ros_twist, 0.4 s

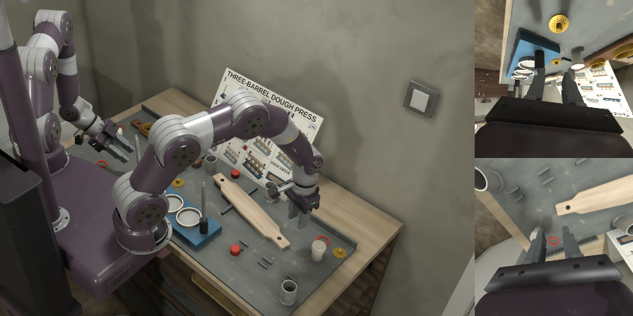R 458 -378 141, 0 0 -100, 34 94 0, 34. L 351 206 126, 38 -58 -72, 91 37 18, 34. Base. Camera -467 -836 1226, 61 45 -65, 62 -78 4

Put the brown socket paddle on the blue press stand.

right_twist: {linear: {x: 0.000, y: 0.000, z: 0.000}, angular: {x: 0.00, y: 0.00, z: 0.00}}
right_gripper: {position: 0.034}
left_twist: {linear: {x: 0.078, y: 0.088, z: 0.058}, angular: {x: 0.49, y: -0.34, z: 0.19}}
left_gripper: {position: 0.039}
cmd_vel: {linear: {x: 0.000, y: 0.000}, angular: {z: 0.000}}
